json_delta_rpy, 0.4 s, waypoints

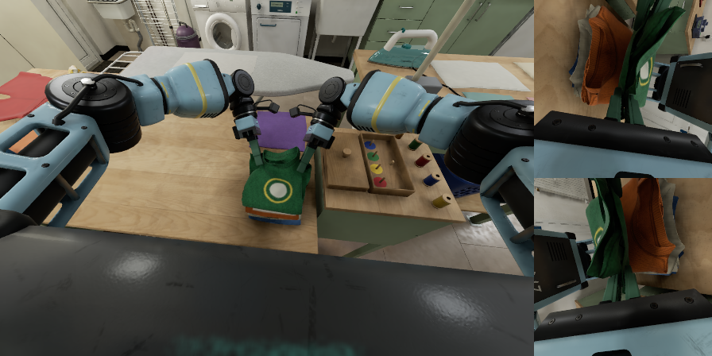R 481 -61 909, -66 34 -67, 71 0 -70, 8. L 494 62 909, -66 -34 -66, -71 0 71, 8. Base. Head 6 57. Camera 171 7 1325, 54 5 -84, 10 -100 0

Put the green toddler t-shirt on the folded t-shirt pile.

{"right": {"position": {"x": 1.2, "y": -0.9, "z": -0.4}, "rotation": {"roll": 0.0, "pitch": 0.1, "yaw": 0.0}, "grip": 0.06}, "left": {"position": {"x": 1.3, "y": -0.9, "z": -0.1}, "rotation": {"roll": 0.1, "pitch": 0.0, "yaw": 0.0}, "grip": 0.05}}
